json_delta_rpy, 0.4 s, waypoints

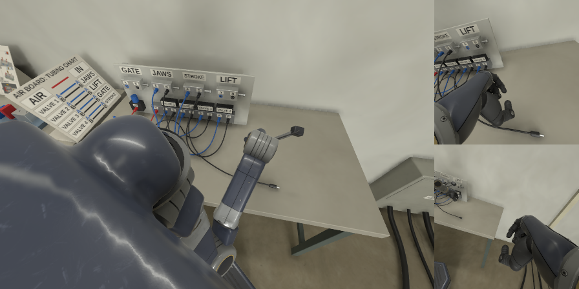R 381 -475 1271, 1 45 -90, 82 51 26, 10, tips 17 29 106, 18 64 108, 6 44 74, -10 40 66, -21 39 59. L 474 244 1016, 36 -18 -92, -51 -86 -3, 10, tips 17 -30 106, 18 -65 107, 6 -43 74, -10 -40 66, -21 -39 60. Base. Head 50 50. Camera 82 56 1516, 41 49 -77, 77 -64 0

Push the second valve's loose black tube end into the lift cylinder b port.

{"right": {"position": {"x": 0.0, "y": 0.6, "z": 0.2}, "grip": 0.11, "thumb": {"thumb_x": 0.0, "thumb_y": 0.7, "thumb_z": -0.6}, "index": {"index_x": 0.0, "index_y": -0.1, "index_z": 0.0}, "middle": {"middle_x": -0.1, "middle_y": 0.3, "middle_z": 0.0}, "ring": {"ring_x": -0.1, "ring_y": 0.0, "ring_z": 0.1}, "little": {"little_x": -0.4, "little_y": 0.7, "little_z": -0.7}}, "left": {"position": {"x": -15.7, "y": -64.2, "z": -99.5}, "rotation": {"roll": -0.8, "pitch": 2.2, "yaw": -22.8}, "grip": 0.09, "thumb": {"thumb_x": 0.1, "thumb_y": 0.1, "thumb_z": 0.1}, "index": {"index_x": 0.0, "index_y": 0.5, "index_z": -0.1}, "middle": {"middle_x": -0.1, "middle_y": -0.4, "middle_z": -0.3}, "ring": {"ring_x": 0.0, "ring_y": -0.1, "ring_z": -0.3}, "little": {"little_x": 0.3, "little_y": -0.4, "little_z": -0.4}}, "head": {"pan": -0.1, "tilt": 0.0}}
